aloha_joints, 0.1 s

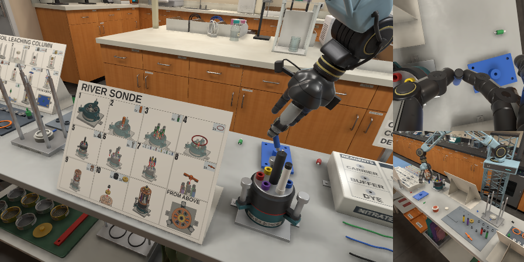R joints 60 55 7 75 16 63 -39, 560 -588 183, 18 34 -92, 90 -44 2, 9, tips 0 -18 175, 30 95 176, 0 15 178, -30 94 177. Torso joints 605. Base. Camera 3 -413 480, 86 6 -51, 11 -99 6
[1.056, 0.959, 0.116, 1.301, 0.286, 1.091, -0.686, 0.06, 0.000, -0.018, 0.175, 0.030, 0.095, 0.176, 0.000, 0.015, 0.178, -0.030, 0.094, 0.177, 0.605, 0.000, 0.000, 0.000]

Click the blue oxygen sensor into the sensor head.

[1.103, 1.021, 0.143, 1.179, 0.243, 1.242, -0.819, 0.00, 0.000, -0.003, 0.169, 0.030, 0.094, 0.176, 0.000, -0.011, 0.165, -0.030, 0.094, 0.177, 0.605, 0.000, 0.000, 0.000]
